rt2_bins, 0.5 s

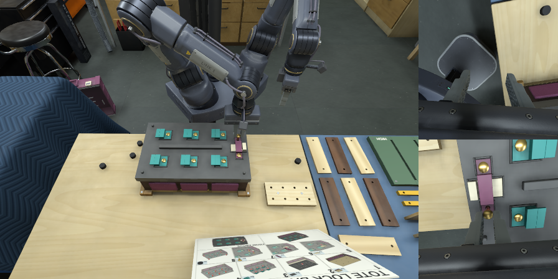R 368 -178 172, 0 0 -100, -59 -81 0, 14. L 348 62 202, 0 0 -100, 63 -78 0, 56. Base. Camera 692 -527 770, -49 33 -81, 57 82 -1

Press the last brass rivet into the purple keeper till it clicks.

0 128 128 113 128 128 128 234 128 128 128 128 128 128 126 128 128 128
